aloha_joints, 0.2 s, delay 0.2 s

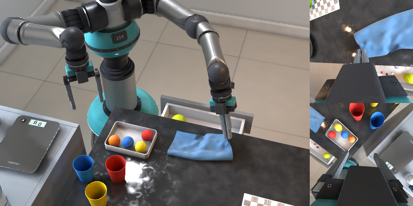R joints 137 51 -117 91 -68 94 -136, 433 -258 951, 18 -2 -98, -14 -99 0, 80. L joints 96 15 -96 37 89 -68 -24, 665 143 799, 43 -3 -90, -68 -67 -30, 3. Torso joints 26. Camera 1386 -457 1923, -63 29 -72, 45 89 -3
[1.670, 0.255, -1.676, 0.647, 1.545, -1.180, -0.423, 0.03, 2.399, 0.883, -2.038, 1.593, -1.194, 1.634, -2.380, 1.00, 0.026]

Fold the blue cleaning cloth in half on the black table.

[1.618, 0.260, -1.669, 0.600, 1.518, -1.111, -0.469, 0.07, 2.405, 0.883, -2.047, 1.596, -1.191, 1.627, -2.381, 1.00, 0.027]
